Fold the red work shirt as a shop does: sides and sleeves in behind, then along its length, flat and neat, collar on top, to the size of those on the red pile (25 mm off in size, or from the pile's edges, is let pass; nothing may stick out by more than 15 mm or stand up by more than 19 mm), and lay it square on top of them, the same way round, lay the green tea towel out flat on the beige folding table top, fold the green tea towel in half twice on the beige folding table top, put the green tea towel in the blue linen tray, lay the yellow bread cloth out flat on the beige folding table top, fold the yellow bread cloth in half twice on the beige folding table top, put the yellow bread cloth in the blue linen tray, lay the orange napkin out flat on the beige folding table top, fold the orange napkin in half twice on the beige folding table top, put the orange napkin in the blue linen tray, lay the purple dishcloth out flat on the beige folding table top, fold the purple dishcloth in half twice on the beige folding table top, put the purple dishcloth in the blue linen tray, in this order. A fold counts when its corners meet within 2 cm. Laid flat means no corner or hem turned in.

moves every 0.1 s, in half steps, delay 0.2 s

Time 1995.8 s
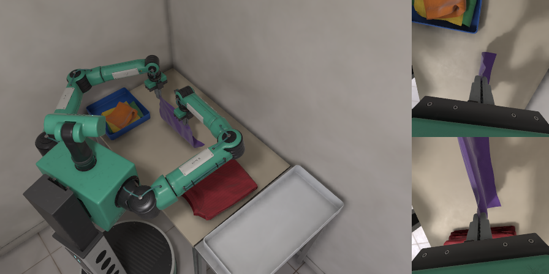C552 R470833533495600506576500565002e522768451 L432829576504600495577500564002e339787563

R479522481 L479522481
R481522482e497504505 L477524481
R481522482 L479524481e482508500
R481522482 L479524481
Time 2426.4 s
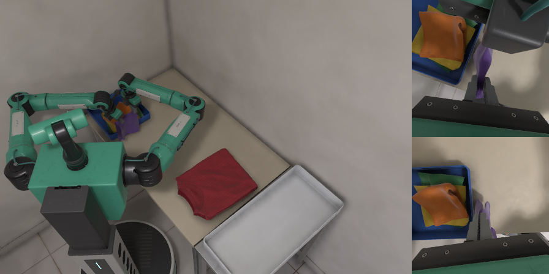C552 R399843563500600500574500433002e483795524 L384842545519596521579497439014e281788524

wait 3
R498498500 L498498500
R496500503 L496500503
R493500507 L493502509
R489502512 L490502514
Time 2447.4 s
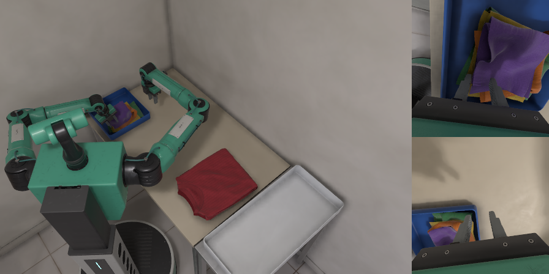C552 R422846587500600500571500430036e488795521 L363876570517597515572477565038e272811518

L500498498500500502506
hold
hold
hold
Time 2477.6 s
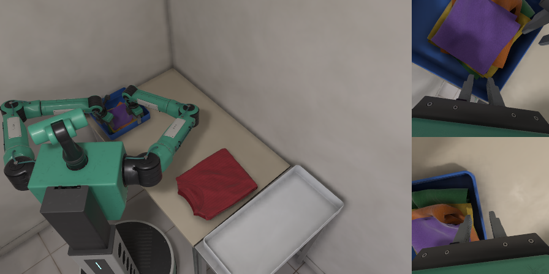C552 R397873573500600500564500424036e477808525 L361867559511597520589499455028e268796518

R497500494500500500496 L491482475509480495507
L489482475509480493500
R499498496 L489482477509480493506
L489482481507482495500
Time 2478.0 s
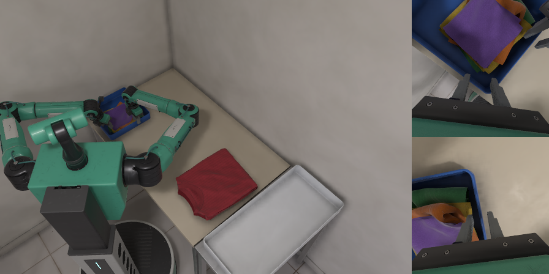C552 R397873572500600499564500424029e476808525 L359863555512595528595497468043e263795515

R499498496502500500497 L492486483505486495500
R499500496 L494490489503490495500
R499498496500500500500 L497494490504494497500
R500498498 L499496494502496500500
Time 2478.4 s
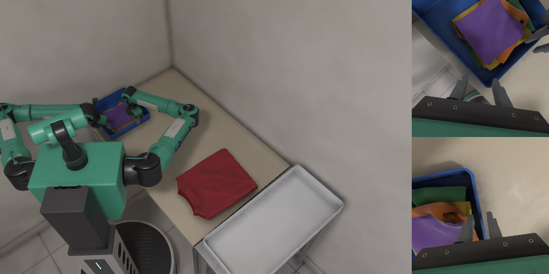C552 R397873572500600500564500424026e477809525 L357860551512593534598495479049e260795514

L499498496500498500504
hold
L500498498500500500497
hold
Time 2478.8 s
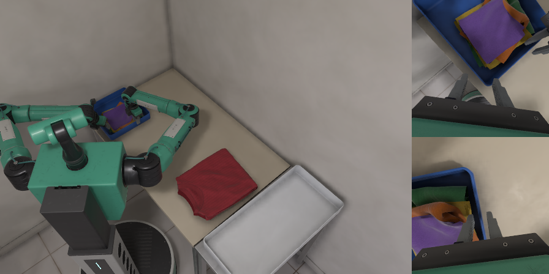C552 R396873572500600500564500424026e476809525 L356860551512593535598494482053e259795513

hold
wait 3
L502500498
hold
hold
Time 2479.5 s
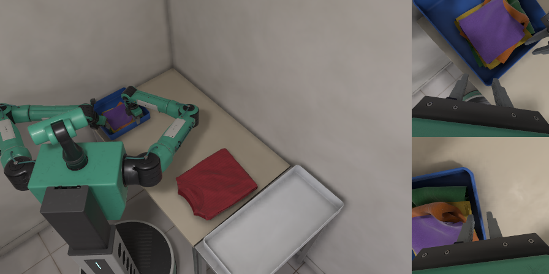C552 R396873572500600500564500424026e476809525 L356860550512593535598494482050e259796513

hold
R500500498500500500503
R498504498500500500494
R498508498
R500508498
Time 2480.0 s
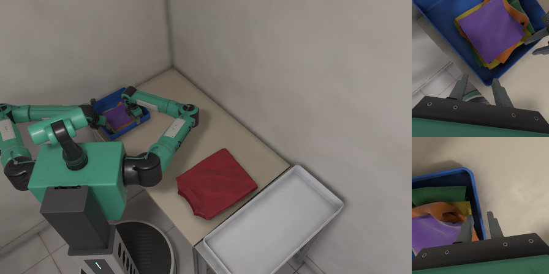C552 R396873572500600500564500424020e476809525 L356860550512593535598494482050e259796513

R500506498
R500504498
R500502498
R500500498500500500503
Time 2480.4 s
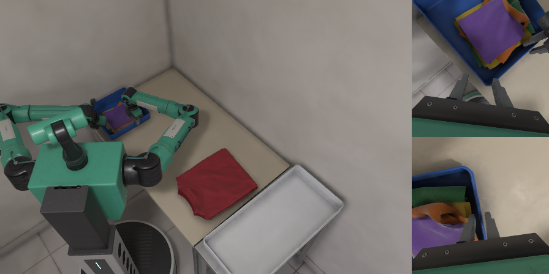C552 R396875572500600500564500424020e476810525 L356860550512593535598494482050e259796513

hold
R500498498500500500495
hold
hold
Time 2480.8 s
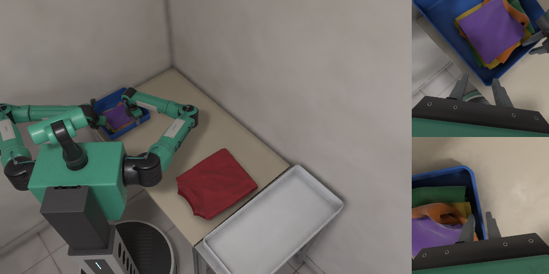C552 R396875572500600499564500424018e476810525 L356860550512593535598494482050e259796513

R502498498500500500495
hold
R500498498500500500496
R500498498
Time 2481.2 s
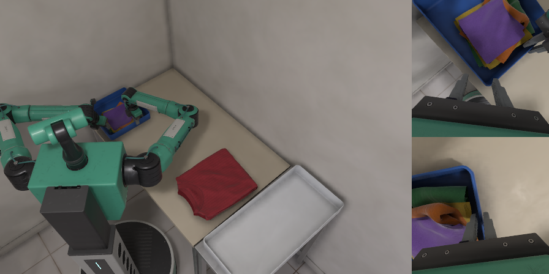C552 R396875572500600499564500424013e476810525 L356860550512593535598494482050e259796513

R500498498502500500497
hold
R500498498500500500497
hold
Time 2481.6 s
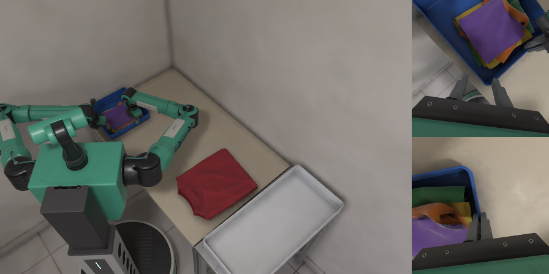C552 R396875572500600500565500424004e476810525 L356860550512593535598494482050e259796513

hold
R500498498500500500505
hold
hold
hold
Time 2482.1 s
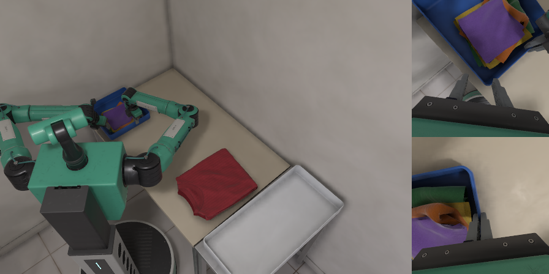C552 R396875572500600500565500424003e476810525 L356860550512593535598494482050e259796513

hold
R503498495
R509498493
R516498488
R524498485
R530500482
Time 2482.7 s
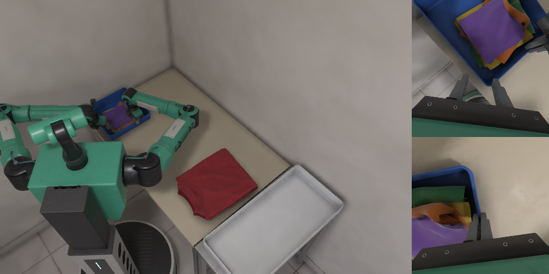C552 R397875571500600500565500424004e477810525 L356860550512593535598494482050e259796513

R534500479
R535498477
R537498477
R537498477
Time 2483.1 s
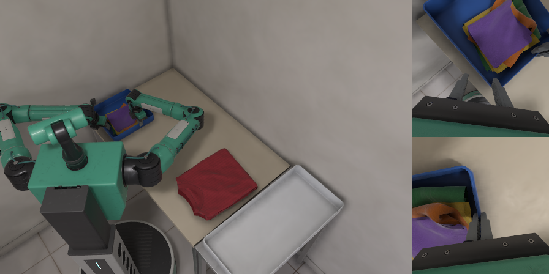C552 R403875568500600500565500424004e482810522 L356860550512593535598494482050e259796513

R535498477
R534498479
R535498479
R535498479
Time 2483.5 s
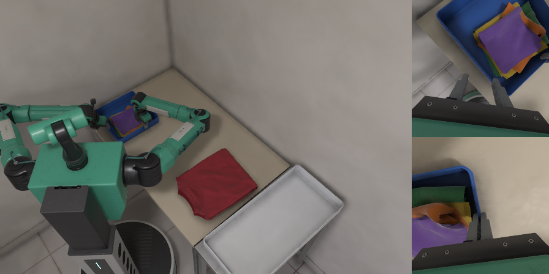C552 R411875563500600500565500424004e490809518 L356860550512593535598494482050e259796513

R535498479
R535498477
R535498477
R534498479e528490480
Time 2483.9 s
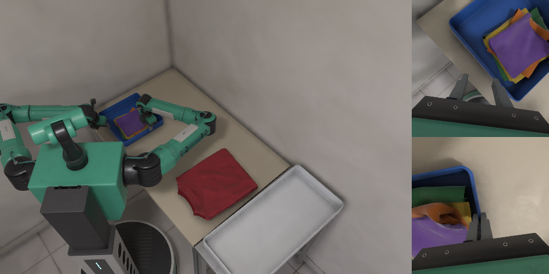C552 R419875559500600500565500424004e499809512 L356860550512593535598494482050e259796513

R534498479
R533498477 L500498498
R535498477
R535498477
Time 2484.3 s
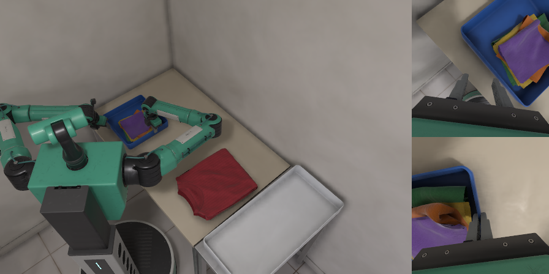C552 R425875555500600500565500424004e504807508 L356860550512593535598494482050e259795513

R535498477
R535498479
R534498479
R534498479
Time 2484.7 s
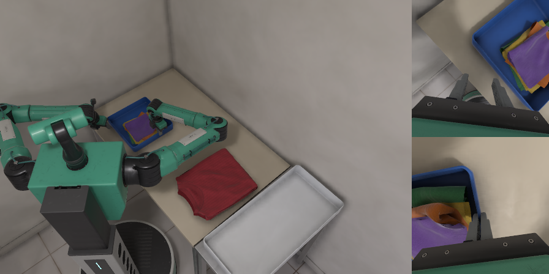C552 R434875550500600500565500424004e512806501 L357860550512593535598494482050e259795513

R533498477
R535498477
R535498477
R534498479
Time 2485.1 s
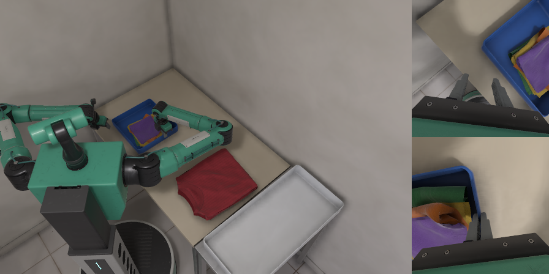C552 R441875546500600500565500424004e517805495 L357860550512593535598494482050e259795513

R534500479
R533498477
R533498477
R535498477
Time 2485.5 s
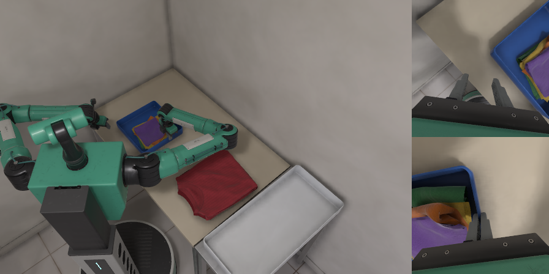C552 R447875543500600500565500424004e521804490 L357860550512593535598494482050e259795513

R533498477
R533498477
R533498477
R535498479
